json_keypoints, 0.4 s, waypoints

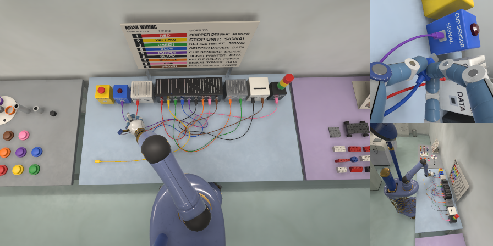R 543 337 96, 71 49 -50, 70 -58 42, 5, tips 0 -14 145, 1 1 140, -13 9 146. Base. Camera 189 39 1264, 26 0 -97, -3 -100 0
{"arm": {"points": [458.0, 278.4, 156.0, 534.6, 344.7, 90.5, 552.3, 330.1, 101.2], "thumb": [0.0, -14.0, 145.5], "index": [1.5, 1.0, 139.9], "middle": [-13.2, 9.4, 145.7]}, "base": [0.0, 0.0, 0.000]}

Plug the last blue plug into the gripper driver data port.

{"arm": {"points": [464.6, 257.2, 136.3, 565.3, 285.8, 76.9, 572.9, 269.2, 85.2], "thumb": [0.0, 3.6, 135.6], "index": [-7.1, -4.4, 133.3], "middle": [6.6, -7.6, 130.9]}}
